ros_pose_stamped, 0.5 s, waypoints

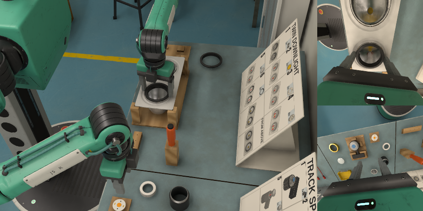R 501 -472 1033, 0 1 -100, 0 100 1, 50. L 491 -42 901, 0 0 -100, 98 -17 0, 86. Base. Camera 738 -957 1868, -18 65 -74, 98 19 -6
right_pose: {position: {x: 0.5013, y: -0.4722, z: 1.0327}, orientation: {x: 0.000, y: 1.000, z: 0.003, w: 0.000}}
right_gripper: {position: 0.0497}
left_pose: {position: {x: 0.4911, y: -0.0416, z: 0.9014}, orientation: {x: -0.766, y: -0.643, z: 0.000, w: 0.002}}
left_gripper: {position: 0.0859}
base: {forward: 0.0000, left: 0.0000, turn_left: 0.000}

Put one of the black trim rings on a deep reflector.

right_pose: {position: {x: 0.5012, y: -0.4720, z: 1.0329}, orientation: {x: 0.000, y: 1.000, z: 0.003, w: 0.000}}
left_pose: {position: {x: 0.4906, y: -0.0413, z: 0.8982}, orientation: {x: -0.766, y: -0.643, z: 0.000, w: 0.002}}
left_gripper: {position: 0.0796}
base: {forward: 0.0000, left: 0.0001, turn_left: 0.000}
